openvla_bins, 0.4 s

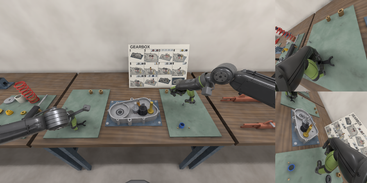R 216 41 567, 0 73 68, -77 -44 47, 30, tips 15 16 107, 16 78 107, 6 43 74, -10 40 66, -21 39 59. L -329 183 591, 2 75 66, 56 54 -63, 6, tips 17 -31 107, 18 -60 108, 6 -44 75, -10 -40 66, -21 -39 60. Base. Head 0 43. Camera 536, 0 -73 -68

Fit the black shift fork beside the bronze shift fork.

128 128 128 128 128 128 80 128 128 128 128 128 128 128 128 128 128 128 128 128 128 128 128 128 128 128 128 128 0 129 124 126 129 132 126 128 128 124 128 128 125 128 128 126 128 128 128 128 128
